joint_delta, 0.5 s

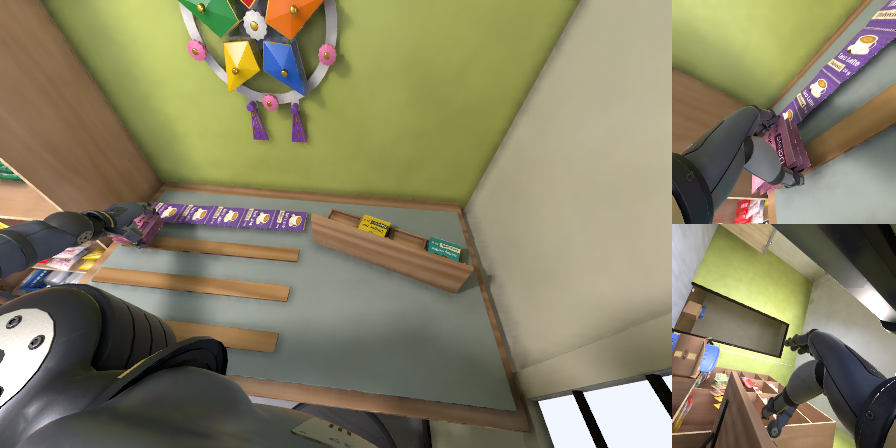R joints -1 14 -87 86 128 -45 155, -10 204 -26, 7 100 0, -94 7 33, 96, tips 15 -12 123, 21 106 124, 4 106 125, -13 107 122, -28 104 102. L joints 95 119 -122 93 56 -16 19, 295 726 61, 10 27 -96, -92 -35 -20, 79, tips 16 1 125, 21 -94 125, 4 -92 125, -13 -93 121, -28 -92 108. Torso joints 736. Base. Head 26 49. Camera 121 35 605, 60 29 -75, 44 -90 0

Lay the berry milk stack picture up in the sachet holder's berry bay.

Rt500500500i500500500m500500500r500500500l500500500 L462505546515531488483485t499467499i500514501m500506500r501506500l500498500 B500500500
